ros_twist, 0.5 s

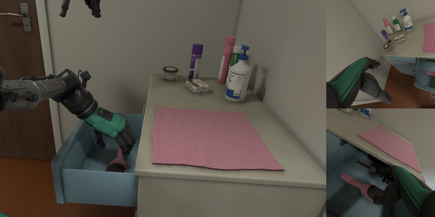R 446 -321 102, 13 12 -98, 70 -71 1, 55, tips 15 14 124, 21 89 126, 4 80 126, -13 80 122, -27 83 109. L 514 -39 424, 0 0 -100, -100 0 0, 96, tips 15 12 123, 21 -106 124, 4 -106 125, -13 -107 122, -28 -104 102. Camera 125 -802 494, 66 62 -43, 71 -70 8

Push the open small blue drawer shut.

right_twist: {linear: {x: -0.016, y: 0.088, z: 0.157}, angular: {x: -0.09, y: -0.02, z: 0.13}}
right_gripper: {position: 0.046}
right_thumb: {thumb_x: 0.000, thumb_y: 0.003, thumb_z: 0.000}
right_index: {index_x: 0.000, index_y: -0.010, index_z: 0.000}
right_middle: {middle_x: 0.000, middle_y: -0.006, middle_z: -0.001}
right_ring: {ring_x: 0.000, ring_y: -0.004, ring_z: 0.000}
right_little: {little_x: 0.000, little_y: -0.007, little_z: 0.000}
left_twist: {linear: {x: 0.000, y: 0.000, z: 0.000}, angular: {x: 0.00, y: 0.00, z: 0.00}}
left_gripper: {position: 0.096}
left_thumb: {thumb_x: 0.000, thumb_y: 0.000, thumb_z: 0.000}
left_index: {index_x: 0.000, index_y: 0.000, index_z: 0.000}
left_middle: {middle_x: 0.000, middle_y: 0.000, middle_z: 0.000}
left_ring: {ring_x: 0.000, ring_y: 0.000, ring_z: 0.000}
left_little: {little_x: 0.000, little_y: 0.000, little_z: 0.000}
